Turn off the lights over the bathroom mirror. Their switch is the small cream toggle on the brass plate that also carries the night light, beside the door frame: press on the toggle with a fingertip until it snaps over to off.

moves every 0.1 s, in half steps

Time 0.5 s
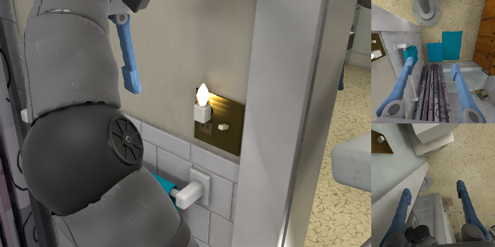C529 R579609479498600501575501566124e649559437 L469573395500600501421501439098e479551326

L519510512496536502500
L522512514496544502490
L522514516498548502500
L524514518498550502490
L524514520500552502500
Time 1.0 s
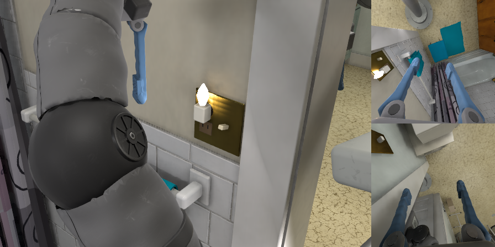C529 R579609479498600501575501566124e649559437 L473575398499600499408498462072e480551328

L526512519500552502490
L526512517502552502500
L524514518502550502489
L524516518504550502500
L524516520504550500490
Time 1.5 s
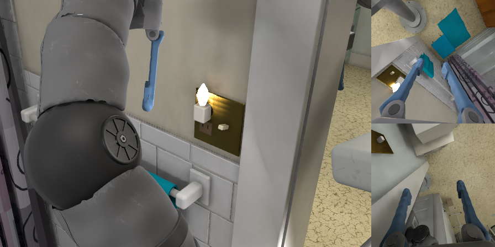C529 R579609479498600501575501566124e649559437 L478578401497600501400497500046e478552329

L524516520506550499500
L524514520508550499490
L526514519508552499500
L526514521510552499490
L526514521510550501500
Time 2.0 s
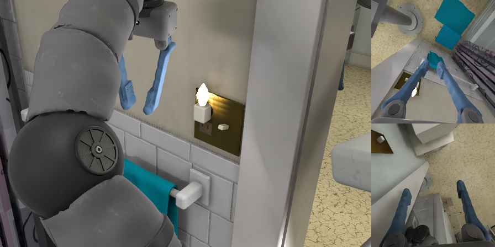C529 R579609479498600501575501566124e649559437 L482581405498600506405496531021e474555329

L524514522512550499489
L524514520514550499500
L524514520514548499490
L524514520516548498500
L526514519516548500500
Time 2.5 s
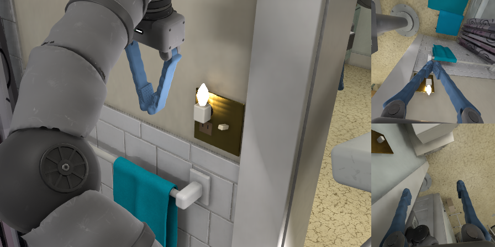C529 R579609479498600501575501566124e649559437 L487584409502599516422492562000e469559329

L526514519518548500500
L526514519520548500500
L528512519522548498500
L528512519522546498500
L526512521522546500500
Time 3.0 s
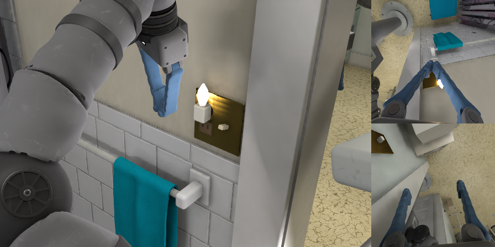C529 R579609479498600501575501566124e649559437 L492587413509596527446482582000e462565329

L526512521524544500500
L524512522526544499500
L524512520528544499500
L526512519528544499500
L528512519530542499500
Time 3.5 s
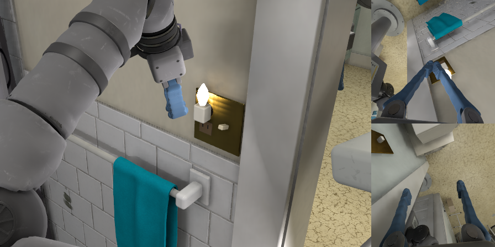C529 R579609479498600501575501566124e649559437 L497589418519590540473466590000e455573328

L530512521530542499500
L530510521532540501500e467548493
L528510521534540500500e467548493
L528510521534538500500
L526512521536538500500
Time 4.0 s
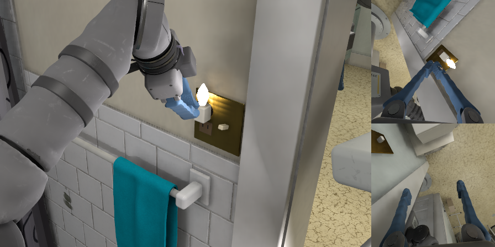C529 R579609479498600501575501566124e649559437 L503592422531580552497446584000e448583327

L528512519536536500500
L528512519538534500500
L530512517540532500500
L528512519540532502500
L530512517542530502500
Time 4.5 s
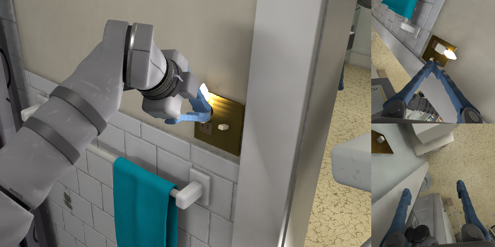C529 R579609479498600501575501566124e649559437 L508594427544565562516427566000e442595327

L528510517540528502500
L526510517540526502500
L524508516536522502500
L520508514532520501500
L515508510528516501500
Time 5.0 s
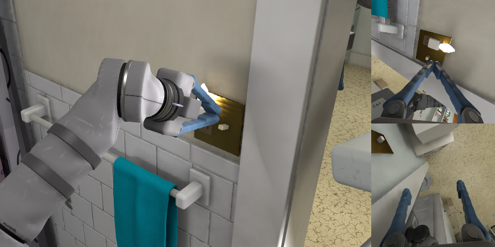C529 R579609479498600501575501566124e649559437 L513596430553549569526413542000e438607327

L511506509522512500500
L507504507
L504500504508504499500
L502500502
hold
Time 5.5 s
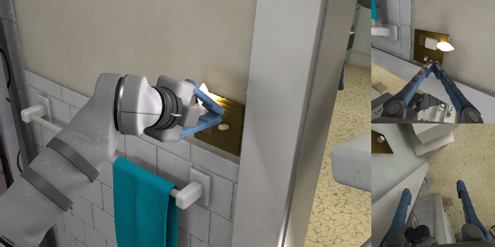C529 R579609479498600501575501566124e649559437 L514596431556544570527410534000e437613327

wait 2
L500500502
L503500506
L505502510
L507502513
L507502513
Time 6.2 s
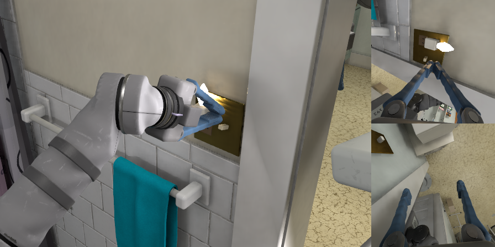C529 R579609479498600501575501566124e649559437 L515597432557543570527410534000e437613328

L507502513
L509502513
L509502511
L509502511
L507504511
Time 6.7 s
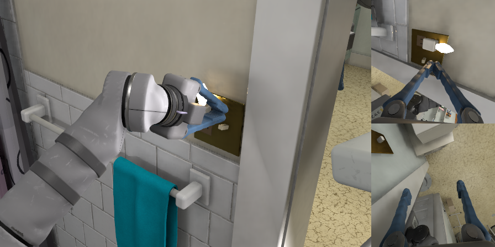C529 R579609479498600501575501566124e649559437 L517597435557543570527410534000e438612331

L507508511
L509510511
L507512509
L505514508
L503514506
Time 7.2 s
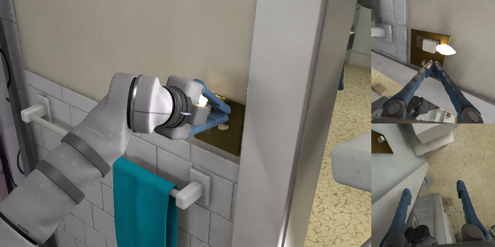C529 R579609479498600501575501566124e649559437 L518599437557543570527410534000e438613332

L500514504
L502512502
L502512500
L500512500
L500512500
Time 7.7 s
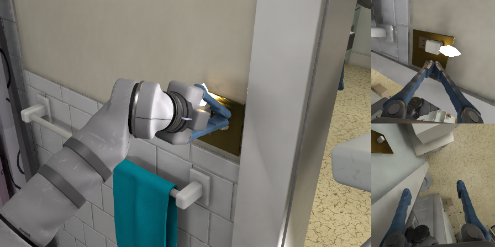C529 R579609479498600501575501566124e649559437 L519601437557543570527410534000e438614332

L500512500
L500512500
L500510500
L500510500
hold
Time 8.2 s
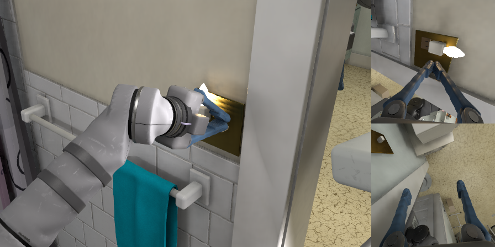C529 R579609479498600501575501566124e649559437 L518603437557543570527410534000e438615332

hold
L500502502
hold
hold
L500502502
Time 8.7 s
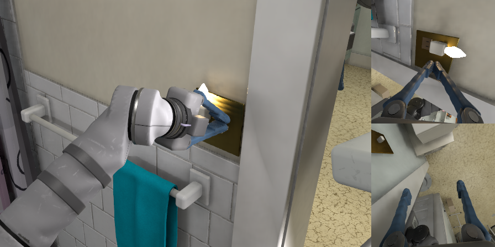C529 R579609479498600501575501566124e649559437 L518604437557543570527410534000e438616332

L500504504
L500506504
L502508504
L502508504
L502508504
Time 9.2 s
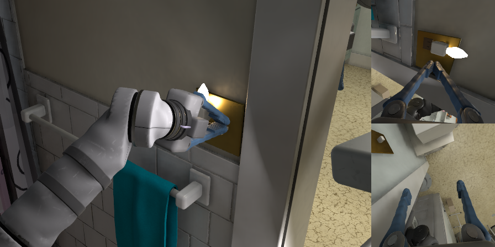C529 R579609479498600501575501566124e649559437 L518605437557544570527410534000e438616332

hold
L504508504
hold
hold
hold
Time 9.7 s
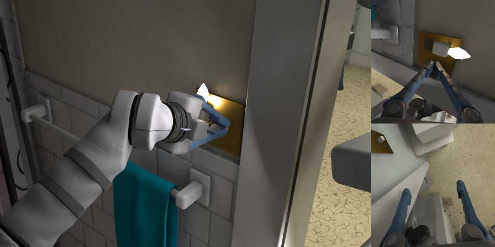C529 R579609479498600501575501566124e649559437 L518606437556544570527410534000e438617331

hold
hold
L498500498
L493498491
L482494480
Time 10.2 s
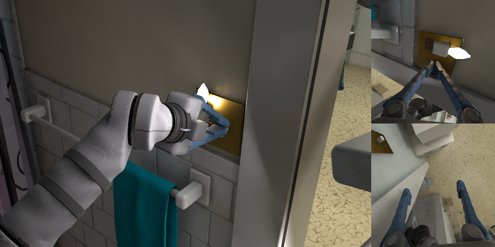C529 R579609479498600501575501566124e649559437 L518606436557544570527410534000e437617331

L472490467
L466484459
L461480454500500500537
L459476450
L456474446500500500540
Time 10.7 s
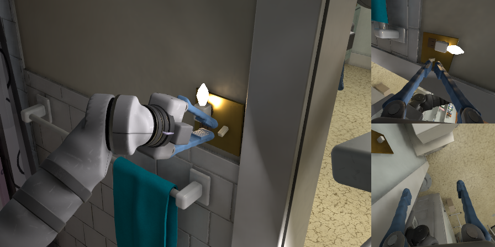C529 R579609479498600501575501566124e649559437 L511603428556543570527410534018e435618322

L458474448500500500540
L463474452500500500540
L469478457500500500540
L474482464500500502540
L481486472500502500538
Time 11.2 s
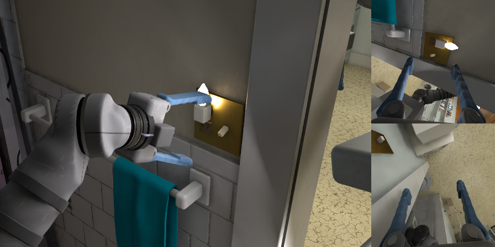C529 R579609479498600501575501566124e649559437 L504598419556543571527410534109e434618313

L484488480
L491492487
L493494493498500500500
hold
hold
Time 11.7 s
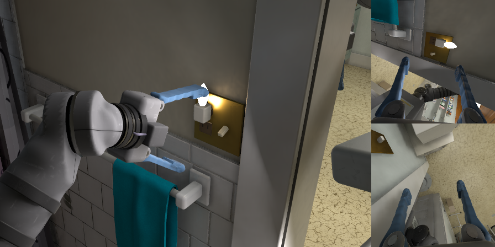C529 R579609479498600501575501566124e649559437 L502597417557543570527410534124e434618311

L500500500
hold
hold
hold
hold
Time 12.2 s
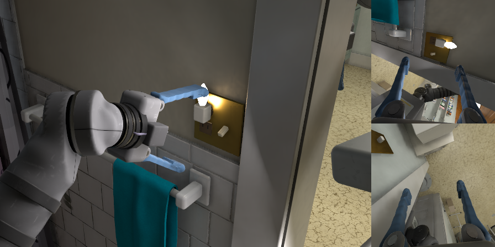C529 R579609479498600501575501566124e649559437 L502597417556544570527410534124e434617311

hold
hold
hold
hold
hold
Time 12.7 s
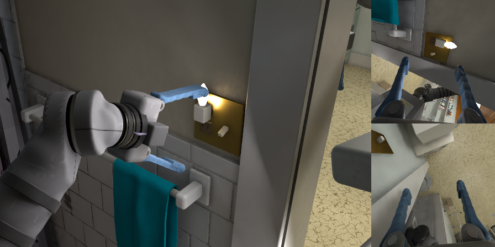C529 R579609479498600501575501566124e649559437 L502597417556544570527410534124e434617311

done
